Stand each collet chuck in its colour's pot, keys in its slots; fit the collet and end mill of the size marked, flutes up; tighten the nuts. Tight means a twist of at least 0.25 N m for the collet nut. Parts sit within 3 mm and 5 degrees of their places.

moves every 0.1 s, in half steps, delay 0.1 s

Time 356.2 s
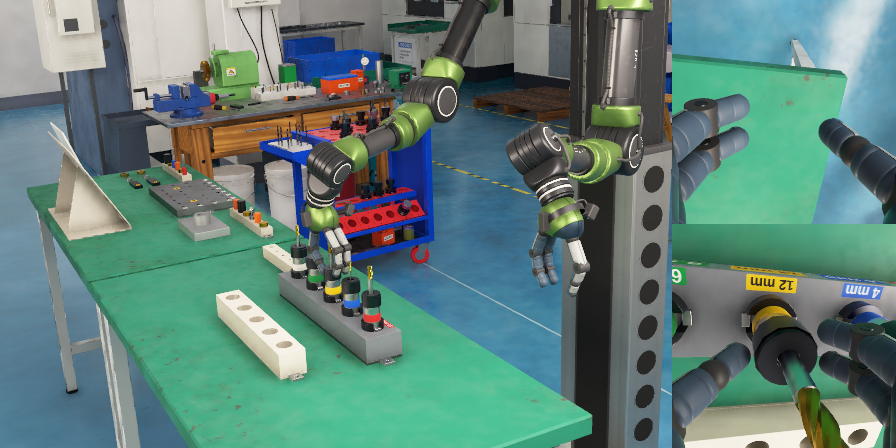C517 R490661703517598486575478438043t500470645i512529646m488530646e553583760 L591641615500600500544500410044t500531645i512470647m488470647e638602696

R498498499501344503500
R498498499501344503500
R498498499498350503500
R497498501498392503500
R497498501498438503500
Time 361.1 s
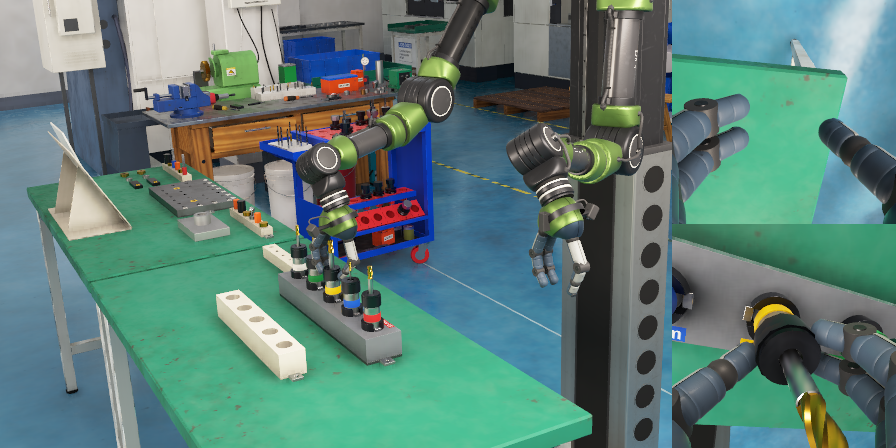C517 R491662703487598516436479574031t500476644i512525646m488523646e550583763 L591641615500600500544500410044t500531645i512470647m488470647e638602696

R496496500499582502500
Rm500485495
R496496500498522503500
hold
R496498502499506502500
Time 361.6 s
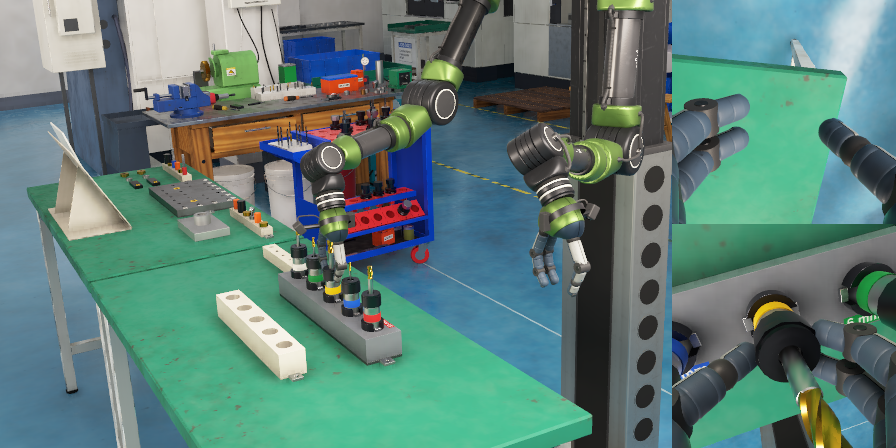C517 R491662702495598520471479594030t500476644i512525646m488521646e552584764 L592641615500600500544500410044t500531645i512470647m488470647e638602696

hold
hold
Rt500516495i500485496m500489497
Rt500506499i500495499m500496499
Rt500499500i500501500m500501500
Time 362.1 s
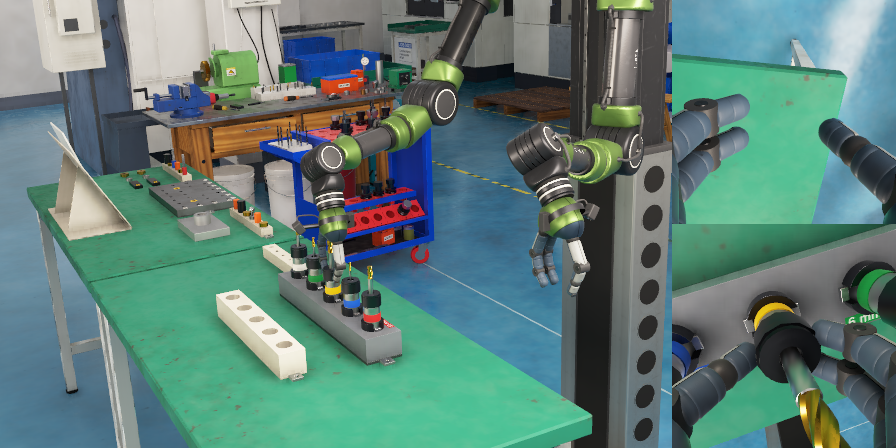C517 R491661702495598519473480594031t500476644i512525646m488522646e552584764 L592641615500600500544500410044t500531645i512470647m488470647e638602696

R498494503t500498500i500502500m500501500
R500478504t500497500i500503500m500502500
R501456503t500496500i500504500m500503500
R502432504t500487500i500511500m500514499
R502412504t500489500m500513500
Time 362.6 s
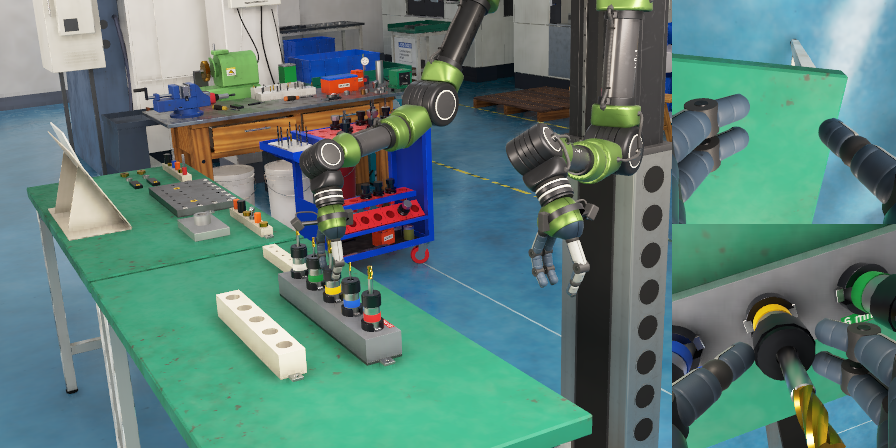C517 R490658702495598519474480594040t500471645i512529647m488526647e553585765 L591641615500600500544500410044t500531645i512470647m488470647e638602696

R502398504i500507500
R502392504m500504500
R502392504t500499501m500501500
R501392503
R501394503
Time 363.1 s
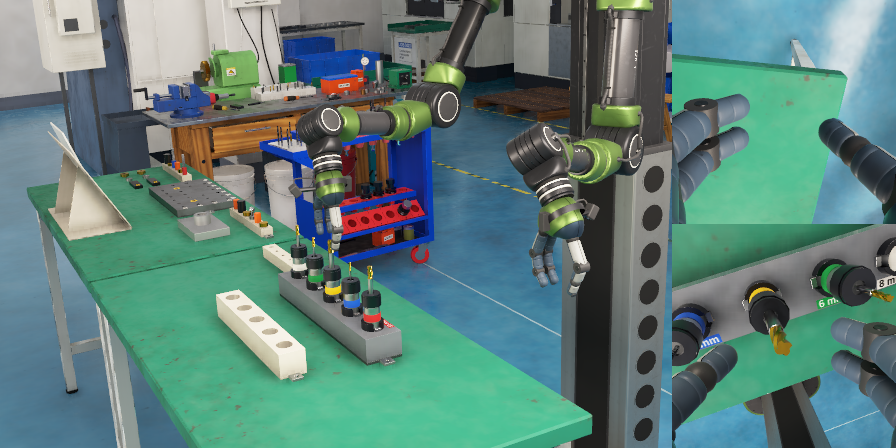C517 R490638703494598519473480594060t500461645i512537647m488538647e554586766 L591641615500600500544500410044t500531645i512470647m488470647e638602696

R501400503
R502414504
R502432504
R502458504
hold
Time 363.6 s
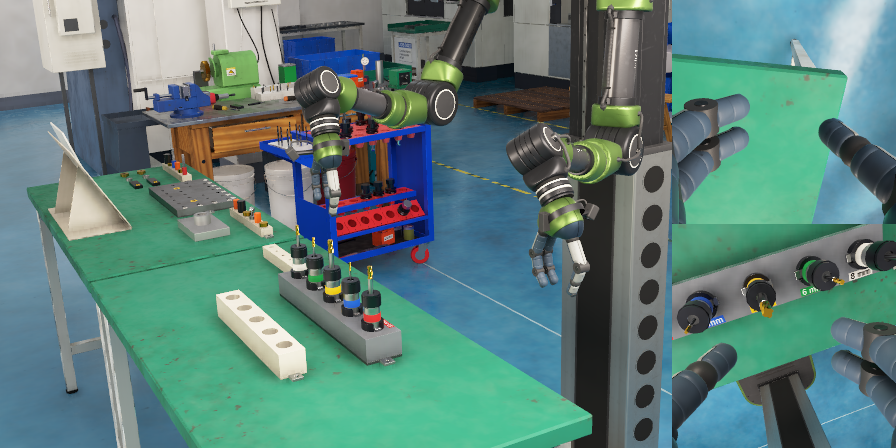C517 R490620703494598519473480594060t500461646i512537647m488538647e552584764 L591641615500600500544500410044t500531645i512470647m488470647e638602696

hold
hold
R502496501
hold
hold
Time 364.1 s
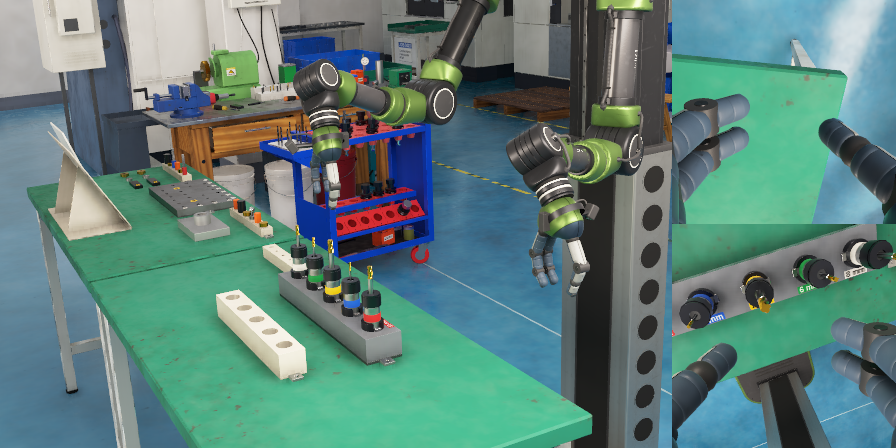C517 R490619703495598520473480594060t500461646i512537647m488538647e551584764 L591641615500600500544500410044t500531645i512470647m488470647e638602696

hold
hold
hold
hold
hold
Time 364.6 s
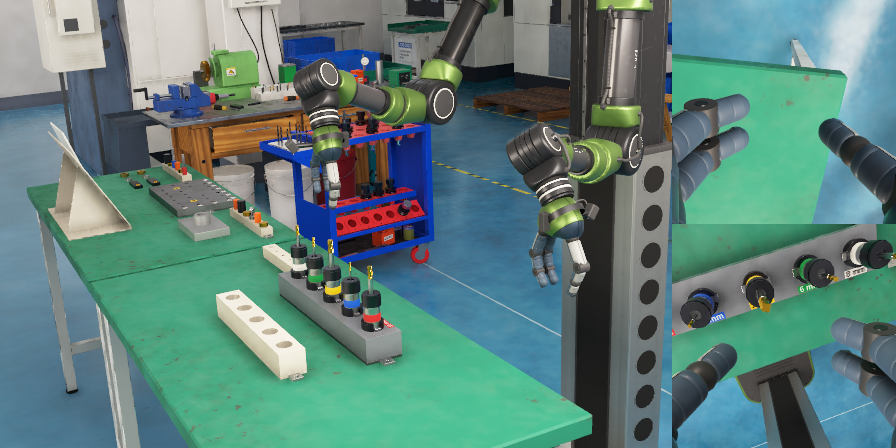C517 R491618703495598520473479594060t500461646i512537647m488538647e551584764 L591641615500600500544500410044t500531645i512470647m488470647e638602696

done
